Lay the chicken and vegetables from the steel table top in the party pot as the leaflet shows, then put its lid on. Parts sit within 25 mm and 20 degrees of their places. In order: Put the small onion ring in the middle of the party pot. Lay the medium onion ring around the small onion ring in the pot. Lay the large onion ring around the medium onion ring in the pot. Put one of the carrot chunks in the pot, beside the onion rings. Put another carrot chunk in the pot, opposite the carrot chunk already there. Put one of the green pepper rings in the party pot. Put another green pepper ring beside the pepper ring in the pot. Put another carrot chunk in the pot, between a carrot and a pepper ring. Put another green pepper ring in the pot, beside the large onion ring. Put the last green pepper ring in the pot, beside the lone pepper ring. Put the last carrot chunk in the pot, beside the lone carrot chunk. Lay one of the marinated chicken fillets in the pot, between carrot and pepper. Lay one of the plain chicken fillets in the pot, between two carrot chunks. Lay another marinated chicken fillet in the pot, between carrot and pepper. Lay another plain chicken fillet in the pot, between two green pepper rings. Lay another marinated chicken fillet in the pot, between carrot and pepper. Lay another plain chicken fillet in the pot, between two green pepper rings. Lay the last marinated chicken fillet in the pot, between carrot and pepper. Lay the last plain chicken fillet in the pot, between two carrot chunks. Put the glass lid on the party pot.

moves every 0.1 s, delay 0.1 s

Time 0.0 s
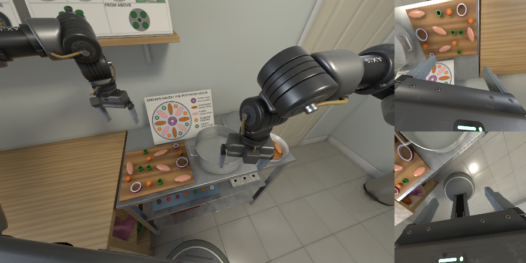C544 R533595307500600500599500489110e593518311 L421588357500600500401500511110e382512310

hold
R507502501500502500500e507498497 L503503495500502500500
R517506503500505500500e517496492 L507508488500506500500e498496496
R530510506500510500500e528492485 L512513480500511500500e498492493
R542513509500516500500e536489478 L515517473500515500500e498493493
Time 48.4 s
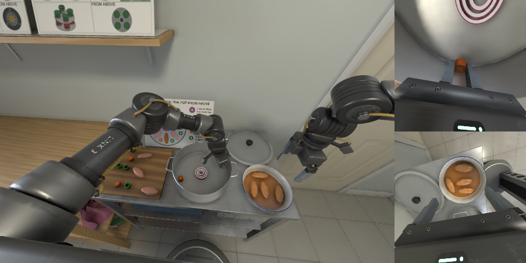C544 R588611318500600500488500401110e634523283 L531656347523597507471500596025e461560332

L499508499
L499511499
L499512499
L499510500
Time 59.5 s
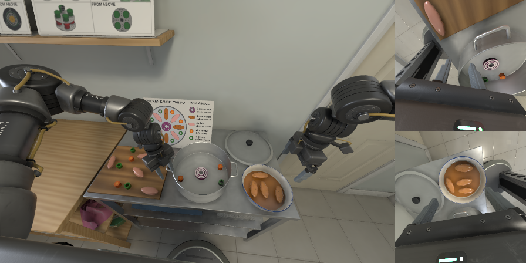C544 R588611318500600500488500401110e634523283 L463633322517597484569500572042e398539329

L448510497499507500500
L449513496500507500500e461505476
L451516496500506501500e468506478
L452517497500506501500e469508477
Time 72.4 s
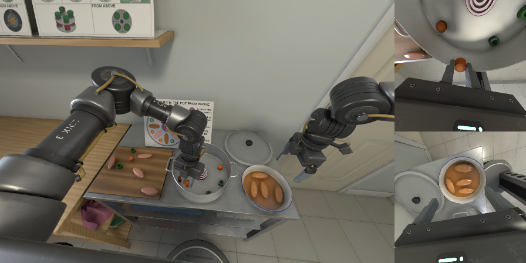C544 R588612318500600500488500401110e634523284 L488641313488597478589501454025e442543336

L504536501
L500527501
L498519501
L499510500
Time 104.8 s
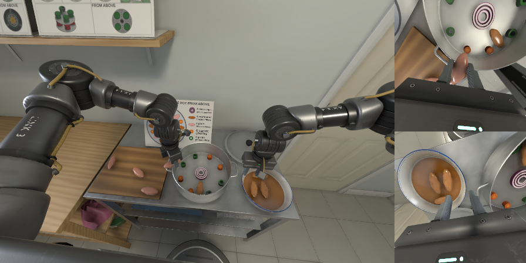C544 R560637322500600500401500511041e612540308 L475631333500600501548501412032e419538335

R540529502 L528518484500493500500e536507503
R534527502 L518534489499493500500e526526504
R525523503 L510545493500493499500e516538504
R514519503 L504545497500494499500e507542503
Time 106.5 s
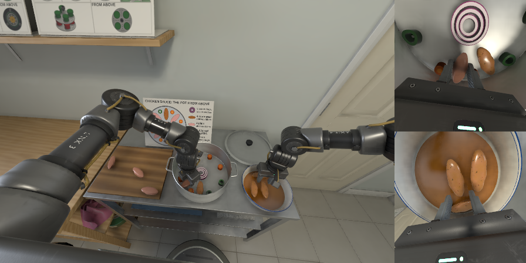C544 R581660325500600500401500516041e625556300 L489660325500600501564501423032e438560336

R499505487 L500505501500500500514
R499502485 L500502500500500500508
R499501487 L500501500
R499500491 L500501500
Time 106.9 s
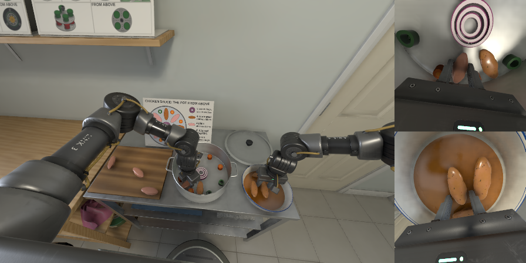C544 R581663321500600500401500516041e626558299 L489663326499600500564501423040e438562336

R499499495500500500487 L500498500
L499487499
R500500499 L499474499500499500500
L496460500500495500500
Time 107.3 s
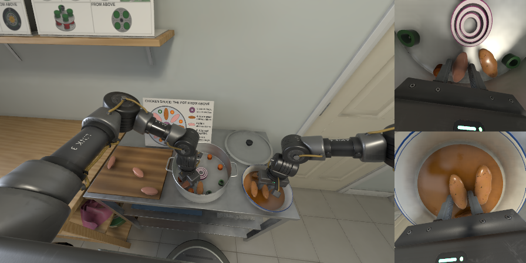C544 R580663318500600500401500516034e626559298 L488661325500600500564501423040e438560336

L492451502500491500508
L481453505500490500500
R500499500500500500490 L470462507500489500500
R500493501 L458475510499487500500e455477494
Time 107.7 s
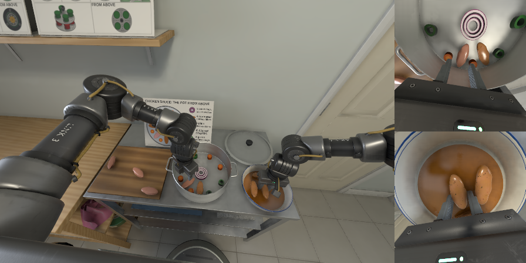C544 R580663318500600500401500516034e626559298 L484643326500600501571501430045e431547337

R499485502 L450486512499486500500
R491477503500503500500 L447494512499486500500
R480472503500507500500 L447499510500486501500
R470469506499511500500 L447501513500486501500
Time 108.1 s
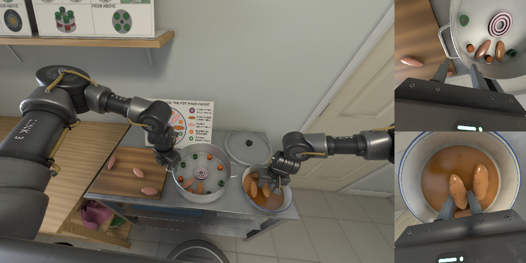C544 R579659319500600501402500518033e626556298 L465636331500600500584500445048e410541333

R463469509499515500500e470478522 L446503515500485500500
R460471510500518499500 L446504515500485500500e455501478
R459473510500519500500 L445505513500485500500
R460477509500518500500 L446507513500485500500
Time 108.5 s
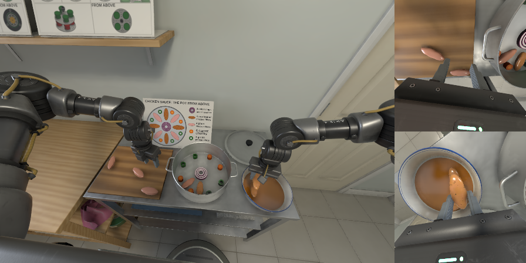C544 R565645322500600500407500538033e616546307 L442637337500600500594500465048e389542325

R462481508500518500500 L447509513500485501500
R461483508500518500500 L446510513500486501500
R460485508499518500500 L447511513500486500500
R459489508500518500500e462491513 L447511512501486500500e476505478
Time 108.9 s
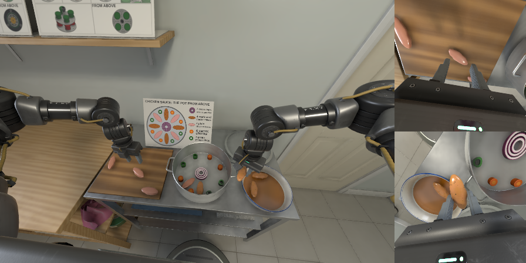C544 R548637326500600500421500562033e601542314 L419640343500600499599500486048e373545314

R459493509500518500500e459486511 L447511511501487501500
R459498509500518501500e458493510 L447511510501487501500
R458501509500518501500e460503509 L449511508500488500500
R458505510500519500500e460508508 L456512509500490500500
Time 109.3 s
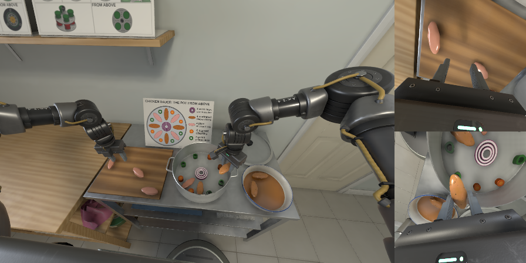C544 R530633330500600500441501580033e584538319 L396645348500600500600500507048e364548305

R458507511501519500500e458510506 L464513509500493501500
R459509510501518500500 L477513507501496501500
R458513508500518500500 L487513504
R459517508500518500500 L494508501
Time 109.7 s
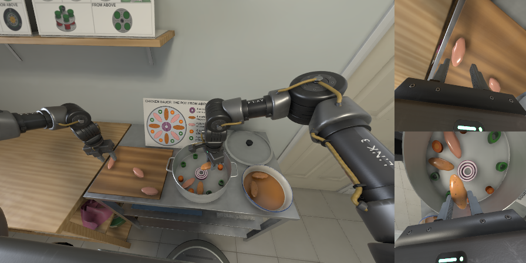C544 R512636334501600500465500594033e566542322 L381651351500600500598500518048e361551302

R459521508501518501500 L498502501500500500500
R460523508501518501500
R462524508501517500500
R468525508501514500500
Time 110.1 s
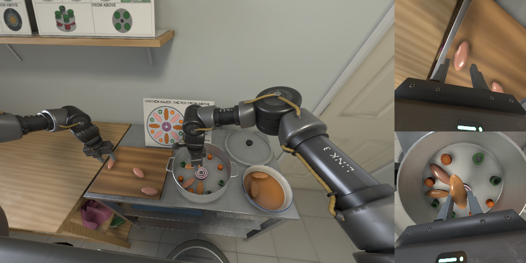C544 R494645337500600499492501600033e548552321 L379653352500600500598500518048e361552303

R476525506501511500500
R488522503501507500500
R497517501
R501510501
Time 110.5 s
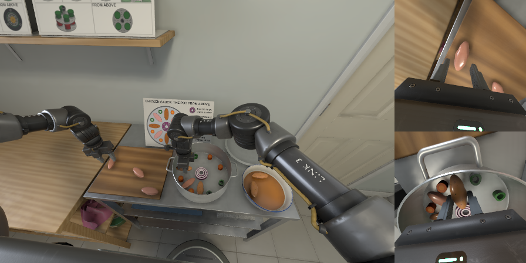C544 R484655340501600500509500600033e535561318 L379653352500600500598500518048e361552303

hold
hold
hold
R501504499 L501506499500501500500
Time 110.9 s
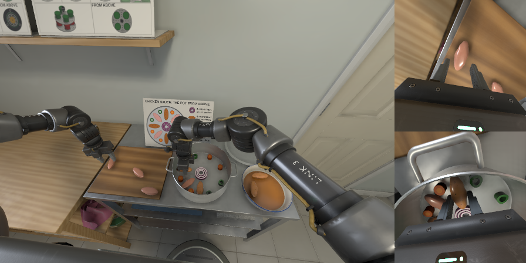C544 R484657340501600500509500600033e534563318 L379653352500600500598500518048e361552303

R502509498 L502512498500503500500
R502512499 L502515498
R502512500 L501514499500502500500
R501509501 L501511499
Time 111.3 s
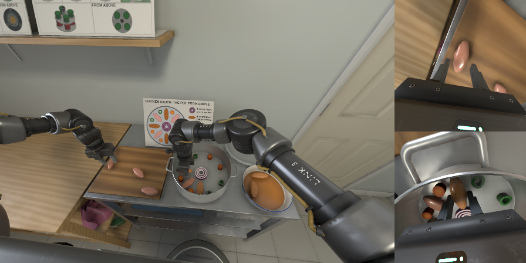C544 R484661340501600500509500600033e534565317 L379657351500600500599500516048e362554303

R501506500500500500515 L501507499501500500479
R500503499500500500508 L501504499
R500501499 L500502499500500500500
hold
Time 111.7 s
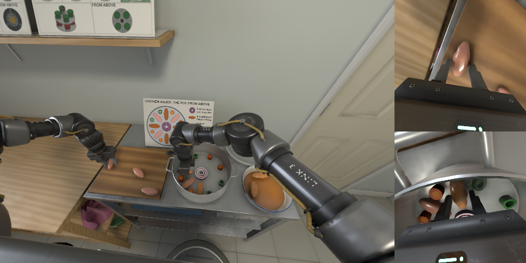C544 R485664340501600500509500600048e534567317 L379661351500600500599500515037e362556304

R501499500
R505490501e508489503
R512479501e517481507 L501499500500500500493
R524472500e531477510 L505491499500500500504
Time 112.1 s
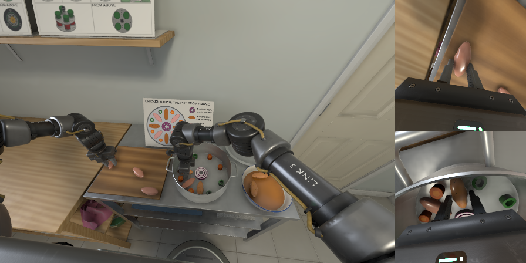C544 R485662340501600500509500600041e535566317 L379661351500600500599500515032e362556304

R536468499499500500503e543475511 L513482499
R544468497500499501500e551475511 L528474500500498500500
R548471496e552475507 L541470501500496500500e504491506
R550474496499499500500e547468502 L548472501500495500500e514487515
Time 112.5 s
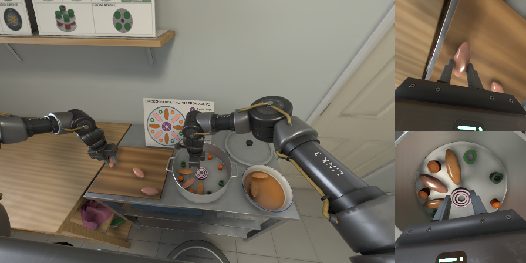C544 R499650339500600501508499600044e552556322 L385655351500600500599500516031e363553304

R551477497499498499500e545469499 L549477501499495500500
R550480499 L550478502499495500500
R553486498499499500500 L550478501499494500500
R556488497499499500500 L551477502500493500500
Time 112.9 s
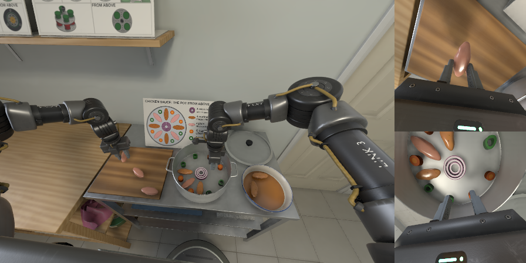C544 R520639338500600501506499600044e572544322 L406644351500600500597500523031e369547311

R557493495499499500500 L551478502500493500500
R556502495500498500500e548496486 L551480501500494500500e533482521
R554511496 L550482500500493500500e537478521
R551516496 L551483501500493500500e539482520
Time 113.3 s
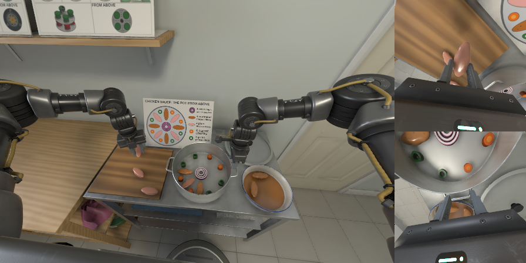C544 R544637337500600500504500600044e595541317 L427634352499600500594501533031e382542320

R550520495499499500500e540517483 L552483502499493500500e540488519
R549522495 L553483503499493499500e544485517
R546523497500499499500 L552485503500493499500e546483514
R539521498 L551488502501493500500e545487512
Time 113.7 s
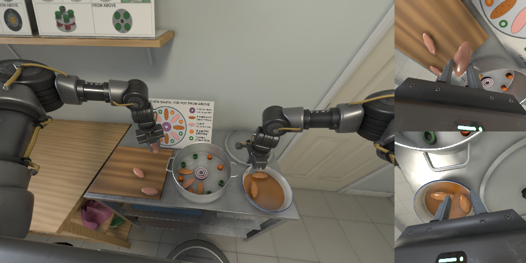C544 R565645334500600499503501600044e612546309 L450627352500600499590501543031e400535328

R531519498501499500500 L551493501500493500500e545495511
R519516499 L551501501500494500500e545502510
R509513500500500500500 L552510501500494499500
R503508500 L546524501500494500500
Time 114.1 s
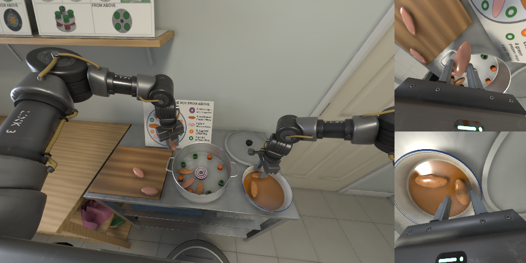C544 R579653334500600500501500600044e620551304 L472624353499600499586501552031e420532334

L538537502500494500500
L529546501501494499500
L519548500501494499500
L509545499501495500500
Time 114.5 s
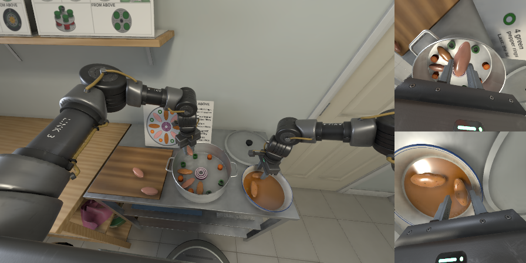C544 R579655334500600500501500600044e620553303 L489638354499600499580501559031e437543336

L501538500501497500500
L498529500
L498519500500499500500
L499509500
